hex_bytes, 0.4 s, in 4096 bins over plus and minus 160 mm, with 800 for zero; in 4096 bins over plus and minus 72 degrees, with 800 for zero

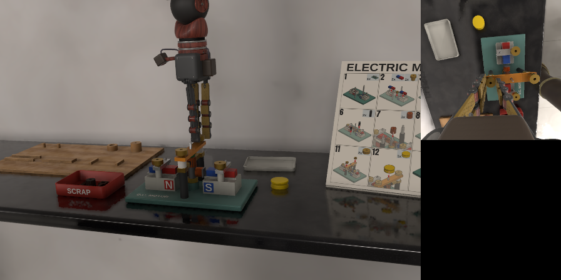R -40 245 1010, 1 100 0, -34 0 -94, 23. Camera 376, -1 26 97, 100 5 0

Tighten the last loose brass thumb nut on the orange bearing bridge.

8008018047FA806D49D9A
